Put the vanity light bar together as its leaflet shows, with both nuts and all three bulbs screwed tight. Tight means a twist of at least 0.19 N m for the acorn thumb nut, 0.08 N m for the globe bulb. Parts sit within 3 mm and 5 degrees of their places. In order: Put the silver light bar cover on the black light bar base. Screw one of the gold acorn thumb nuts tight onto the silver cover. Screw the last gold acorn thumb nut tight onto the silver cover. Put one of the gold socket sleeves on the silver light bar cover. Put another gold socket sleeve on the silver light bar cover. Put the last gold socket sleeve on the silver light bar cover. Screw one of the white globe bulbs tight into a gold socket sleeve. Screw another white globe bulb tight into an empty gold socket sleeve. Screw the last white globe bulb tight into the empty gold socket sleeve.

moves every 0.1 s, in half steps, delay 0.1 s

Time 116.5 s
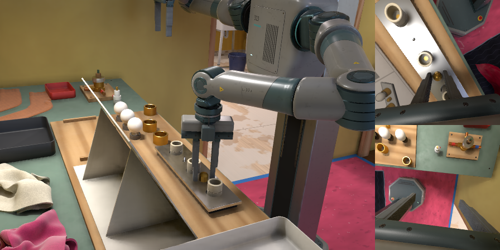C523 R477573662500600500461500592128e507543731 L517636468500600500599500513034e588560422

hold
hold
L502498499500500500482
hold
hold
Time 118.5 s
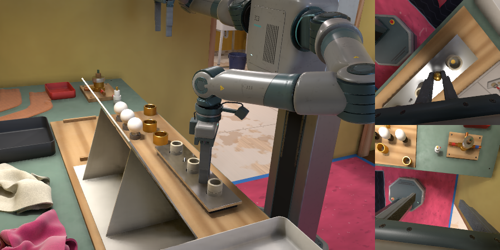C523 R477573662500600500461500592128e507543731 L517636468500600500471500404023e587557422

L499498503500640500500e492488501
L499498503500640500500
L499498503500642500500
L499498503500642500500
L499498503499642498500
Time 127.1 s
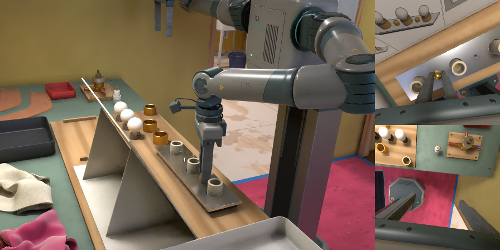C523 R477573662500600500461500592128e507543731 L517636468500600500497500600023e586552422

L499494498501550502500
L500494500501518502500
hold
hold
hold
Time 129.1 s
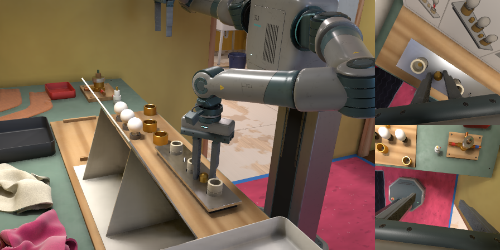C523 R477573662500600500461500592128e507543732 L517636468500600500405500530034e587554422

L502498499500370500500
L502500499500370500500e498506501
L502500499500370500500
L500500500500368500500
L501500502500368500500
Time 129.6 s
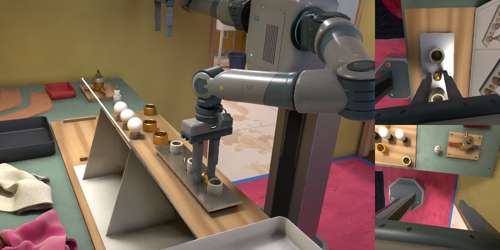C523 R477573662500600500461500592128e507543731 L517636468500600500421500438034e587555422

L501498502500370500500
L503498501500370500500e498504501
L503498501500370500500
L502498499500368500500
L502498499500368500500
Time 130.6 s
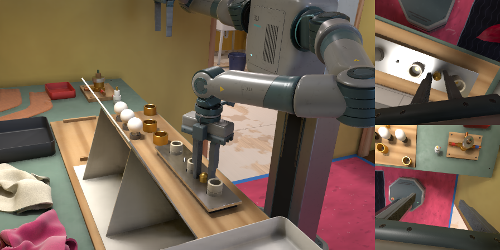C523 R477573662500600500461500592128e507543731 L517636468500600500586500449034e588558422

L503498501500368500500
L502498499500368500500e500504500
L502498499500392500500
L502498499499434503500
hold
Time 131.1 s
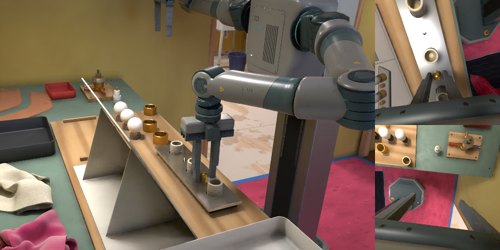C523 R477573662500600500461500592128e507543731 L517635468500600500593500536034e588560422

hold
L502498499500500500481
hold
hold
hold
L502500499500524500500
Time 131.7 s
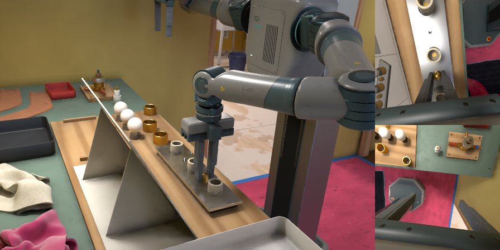C523 R477573662500600500461500592128e507543731 L517635468500600500591500542023e588560422

L502500499500568500500
L502500499500610500500
L502500499500632500500
L502500499500638500500e496488500
L502500499500640500500
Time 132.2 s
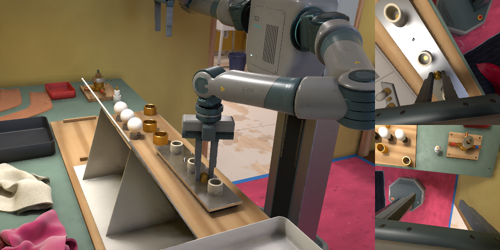C523 R477573662500600500461500592128e507543731 L517635468500600500600500492023e588560422

L502500499500642500500
L502498499500642500500
L502498499500642500500
L502498499500640500500e494490500
L502498499500640500500
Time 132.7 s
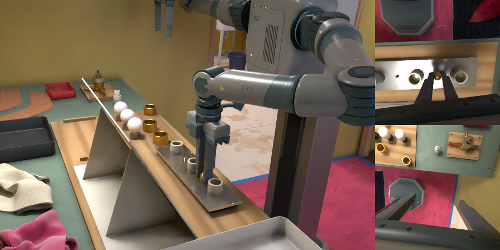C523 R477573662500600500461500592128e507543731 L517635468500600500543500410023e588558422

L502500499500640500500
L502500499500642500500
L504498499500642500500e496488500
L504498499500642500500
L502498499500640500500
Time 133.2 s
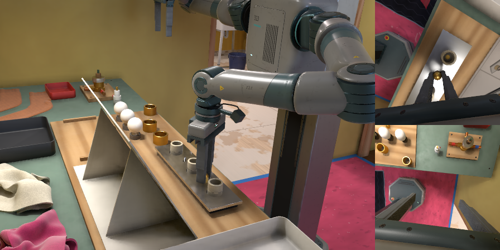C523 R477573662500600500461500592128e507543731 L517635468500600500444500417023e587556422

L502498499498640501500
L502498499500642500500e494490500
L502498499500642500500
L502498499500642500500
L502498499500640500500
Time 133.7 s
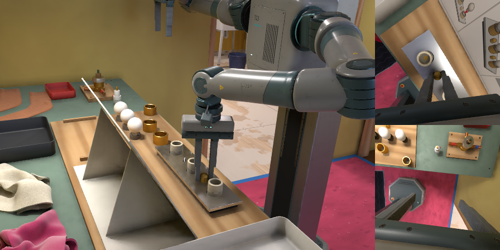C523 R477573662500600500461500592128e507543731 L517636468500600500400500507023e587554422

L501498497500640500500e497490499
L501498497500640500500
L501498497500642500500
L501498497501642502500
L502496499501642502500e498490501
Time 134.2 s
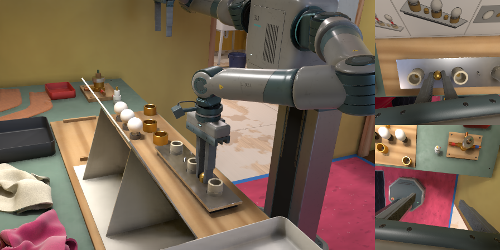C523 R477573662500600500461500592128e507543731 L517636468501600500456500590023e586553422

Re495504498 L502496499501616502500
L502496499500572500500
hold
hold
hold
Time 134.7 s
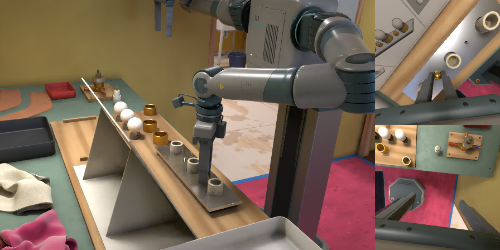C523 R477573662500600500461500592128e507543731 L517636468500600500527500596023e586552422

hold
L502496499500500500514
L502496499500500500511
hold
hold
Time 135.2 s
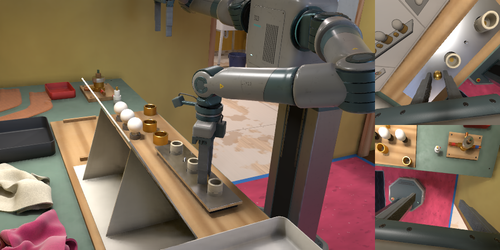C523 R477573662500600500461500592128e507543731 L517635468500600500527500596034e586551422

L503500501500492500500
L502500499500456500500
L502500499500414500500e496502501
L502500499500384500500
L502500499500370500500
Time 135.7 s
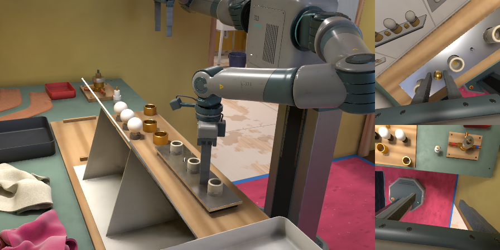C523 R477573662500600500461500592128e507543731 L517635468500600500497500600034e586552422

L501500502500368500500
L500500500499366503500e498504501
L501500502498366501500
L502500499500366500500
L502498499500366500500
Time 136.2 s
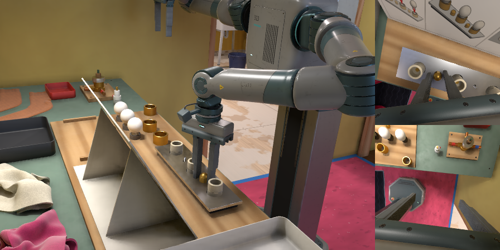C523 R477573662500600500461500592128e507543731 L517636468500600500415500553034e586553422

L502498499500366500500
L502496499500366500500e502504499
L504498499500368500500
L502498499500368500500
L502498499500366500500
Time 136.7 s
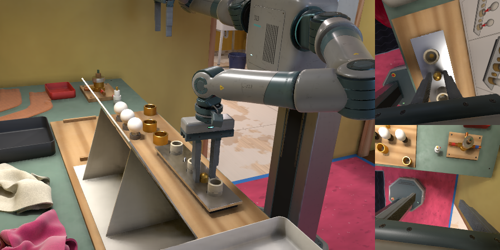C523 R477573662500600500461500592128e507543731 L517635468500600500409500459034e587555422

L502498499500366500500
L502500499500366500500e500504500
L501500502500366500500
L500500500500366500500
L501498502500366500500
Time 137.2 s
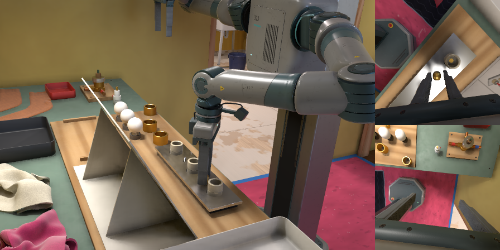C523 R477573662500600500461500592128e507543731 L517636468500600500485500401034e588556422

L502498499500368500500
L503498501500368500500e498506501
L504500500500366500500
L503498501500366500500
L503498501500374500500
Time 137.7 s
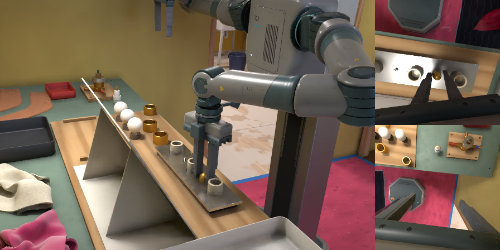C523 R477573662500600500461500592128e507543731 L517636468500600500574500433034e588558422

L500498500500410500500
hold
hold
L502500499500496500481
hold
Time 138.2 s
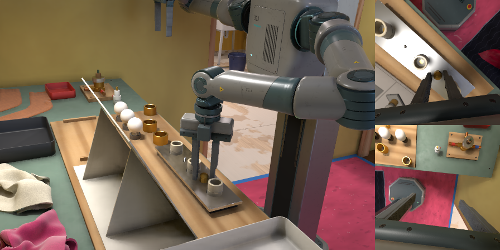C523 R477573662500600500461500592128e507543731 L517636468500600500597500476031e588560422

hold
hold
L503500501500508500500
L503500501500544500490e497492499
L503500501500586500500
L503498501500616500500
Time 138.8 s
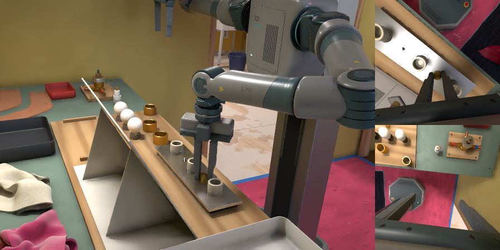C523 R477573662500600500461500592128e507543731 L517636468500600500593500464023e588559422

L504498500500628500500
L504498500500630500500e499488498
L504498500500632500500
L504498500500632500500
L504498500500632500500
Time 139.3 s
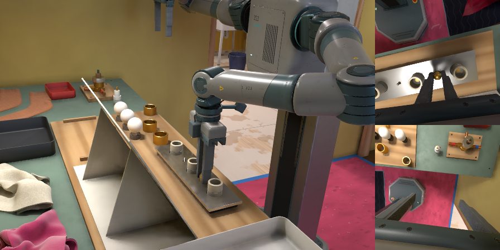C523 R477573662500600500461500592128e507543731 L517636468500600500526500403023e587557422

L504498500500632500500
L506498498500632500500e496492501
L506498498500630500500
L506498498500630500500
L505498496500630500500e497488499
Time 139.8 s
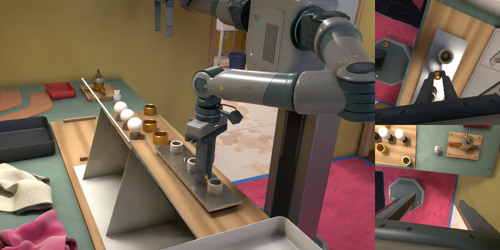C523 R477573662500600500461500592128e507542732 L517636468500600500435500424023e587556422

L505498496499632498500
L505498496498632501500
L505498496498632501500
L503498497498632501500
L503498497498632501500e496488500
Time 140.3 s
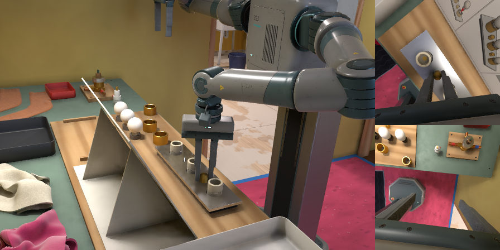C523 R477573662500600500461500592128e507543731 L517636468500600501401500512023e587554422

L503498497498632501500
L503500497498632501500
L503500497500632500500
L501500497500630500500
L501500497500622500500e494490500
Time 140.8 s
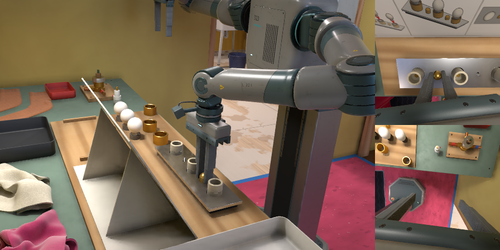C523 R477573662500600500461500592128e507543731 L517636468500600500453500588024e587553422

L502500499500610500490
L502498499500590500500
L502498499500570500500
L502498499500544500500
hold
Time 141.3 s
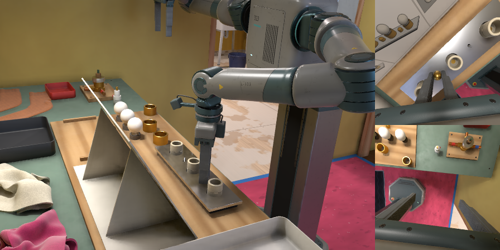C523 R477573662500600500461500592128e507543731 L517636468501600500520500598023e586551422

hold
hold
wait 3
L502498499501504502514
L502498499501504502511
hold
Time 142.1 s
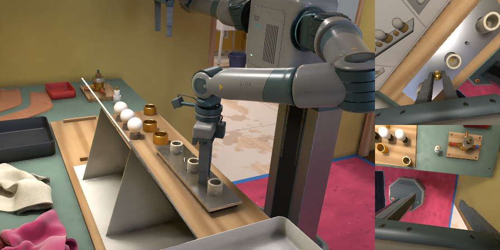C523 R477573662500600500461500592128e507543731 L517636468500600500525500597032e586551422

hold
L501492502500496500500
L501482502500488500500
L495460504500478500500
L488438509500470500500
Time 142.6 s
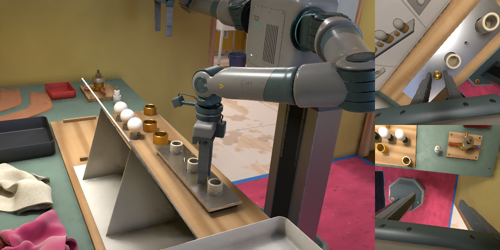C523 R477573662500600500461500592128e507543731 L517635468500600500524500597034e586551422

L471422526500468500500
L449420553500466500500
L430430577500466500500e393468529
L416448591499464498500e372472541
L412468597499464498500e369476549
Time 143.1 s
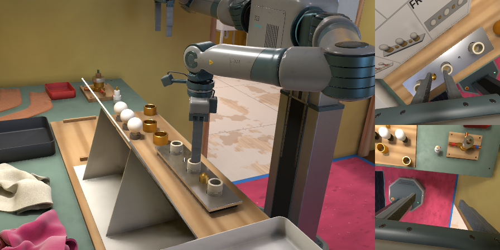C523 R477573662500600500461500592128e507543731 L509620475500600500501500600034e576545424

L412482601500466500500
L411488599500466500500
L408492596501466502500
L408494596501466502510
L408498598501466502500
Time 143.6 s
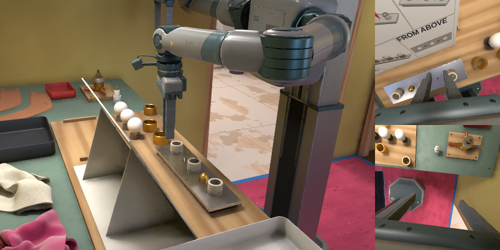C523 R477573662500600500461500592128e507543731 L489616496501600500475500597034e549542436

L407500601501466502500
L403500602499464503500e394502599
Re497500499 L403498602499464503500e402498603
L408498602499466503500e409498606
Re492508496 L411498605501466502500e417502610
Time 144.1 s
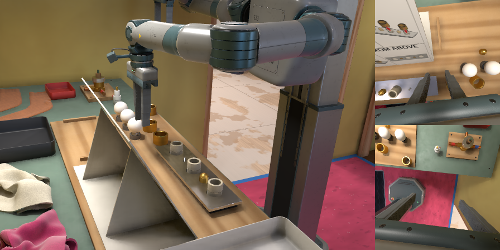C523 R477573662500600500461500592128e507542732 L468616518501600500451501587044e525543456

L412496607501466502500e420502619
L414498609501464502500e425504626
L415500610499466503500
L423506603500466504500
L435518590500466504500
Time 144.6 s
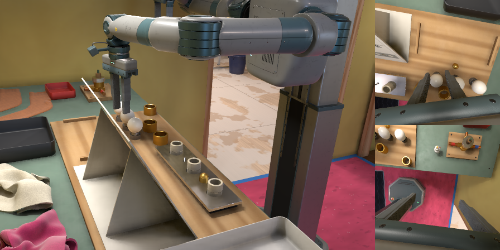C523 R477573662500600500461500592128e507544731 L449616541502600500430501571044e509543481

L456528565500466504500
L476532539501470502500
L491526516501478502500
L497514503
hold
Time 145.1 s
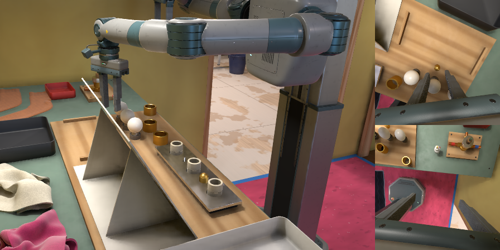C523 R477573662500600500461500592128e506544731 L440621555501600500416501554044e502547498

L502500499
hold
hold
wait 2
L505498496
hold
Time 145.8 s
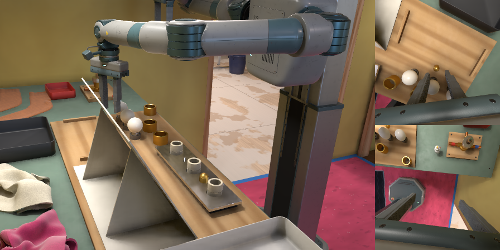C523 R477573662500600500461500592128e507544731 L439622555500600500415500552044e502548498

hold
hold
hold
L506508498
L508522497
L508548497e500524504
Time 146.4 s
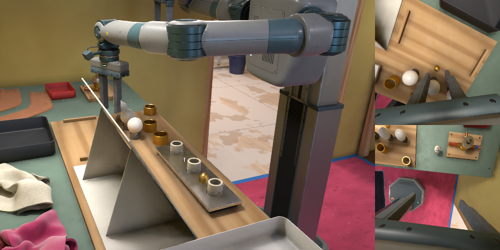C523 R477573662500600500461500592128e507544731 L440622555500600500415500552044e502548497

L504566499
L502576499
L502572499
L504558499
L504540499
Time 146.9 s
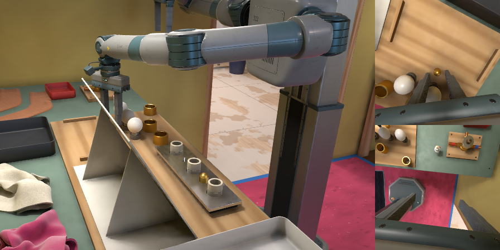C523 R477573662500600500461500592128e506544731 L440636555501600500415501552044e503555498

L504522499
hold
hold
L504498499500498500471
hold
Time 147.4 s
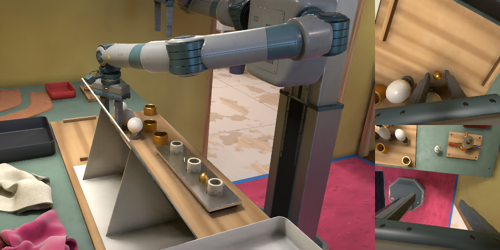C523 R477573662500600500461500592128e506544731 L440641554500600500415500552044e503559499

hold
hold
L502496499
L502486499501500502490
L504474499
L504454500
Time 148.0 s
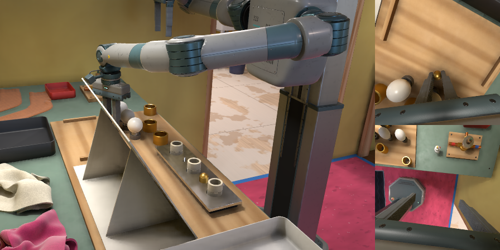C523 R477573662500600500461500592128e506544731 L440641554500600500414500551023e503559498

L504440500
L502438499e496462501
L504450499
L504470499
hold
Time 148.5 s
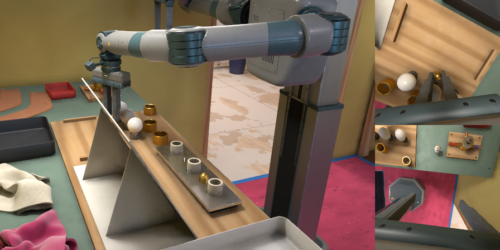C523 R477573662500600500461500592128e507543731 L440630554500600500414500551023e503552497

L502494499
hold
hold
hold
L504486499500480500500
L507476495500454500500
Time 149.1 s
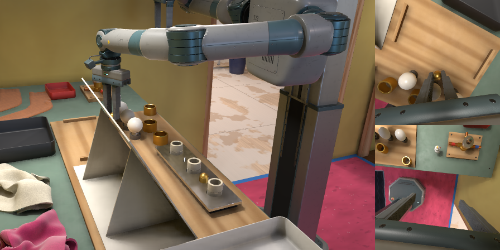C523 R477573662500600500461500592128e507543731 L440629554500600500414500551023e503551497

L517460483500420500500
L531454469500396500500e513472459
L552456451500382500500e524470431
L572466435499378498500e533474415
L586482421501374497500e544486400
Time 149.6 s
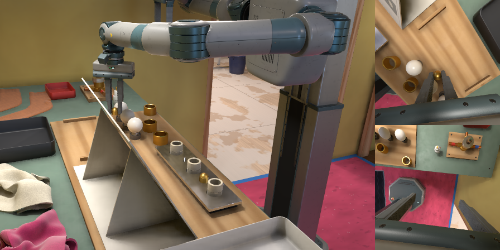C523 R477573662500600500461500592128e507543731 L444622550499600500400499497023e505547490

L592490415501372497500e553490395
L597498411501372497500e559496395
L600500412501372497500e563500400
L600502412501370497500e570500401
L598500413501370497500e575500404
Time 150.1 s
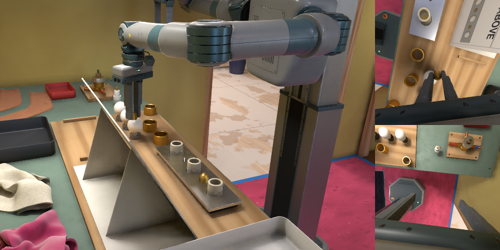C523 R477573662500600500461500592128e507543731 L463620533499600500443499418023e517544467

L599500410501370497500e578500411
L601500409499372498500e586500410
L601504409499370498500e590504415
L597506411501370497500e594506420
L595514411501370497500e598512425
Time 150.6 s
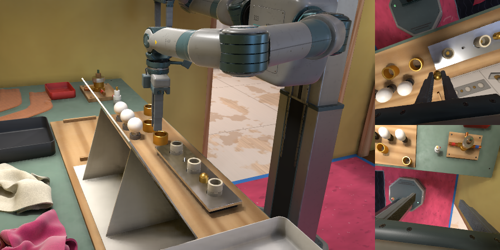C523 R477573662500600500461500592128e507543731 L484620514499600500535500406023e535544446

L591522413501372497500e602514430
L581534425499372498500
L563544440499374498500
L539544462500390500500
L520538480500412500500
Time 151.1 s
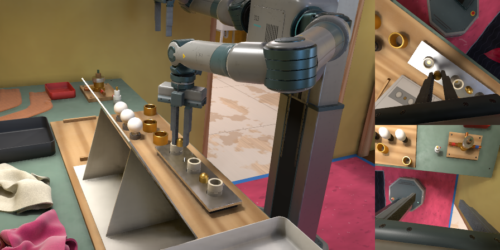C523 R477573662500600500461500592128e507543731 L501626497500600500597500474023e555548432

L508524493500446500500
L504510499500474500500
hold
hold
L502498499
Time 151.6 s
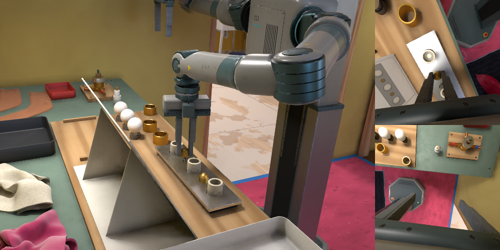C523 R477573662500600500461500592128e507543731 L503631495500600500599500514023e558552431

hold
hold
hold
L501500502
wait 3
L506498498
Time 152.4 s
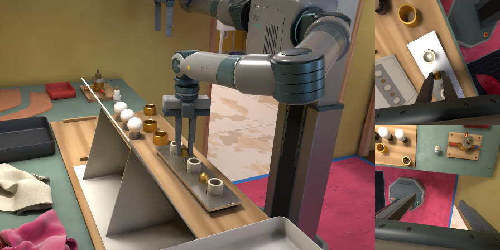C523 R477573662500600500461500592128e507543731 L503631495500600500599500514023e558552431

hold
L506504500
L504510500
L504514500
L504516499
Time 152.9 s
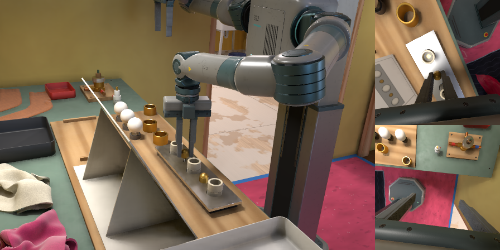C523 R477573662500600500461500592128e507543731 L504633495500600500599500514023e558552431

L504516499
L502514499
L502508499
L503506501500498500500
hold
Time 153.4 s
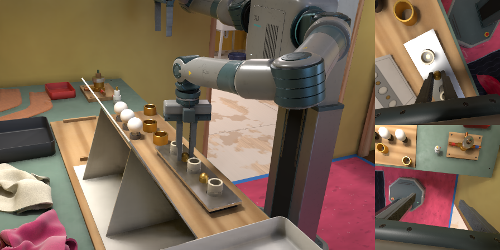C523 R477573662500600500461500592128e507543731 L504635495500600500599500514023e558554431

hold
hold
L503504501500546500500e494490502
L503504501500594500500
L503504501500628500500
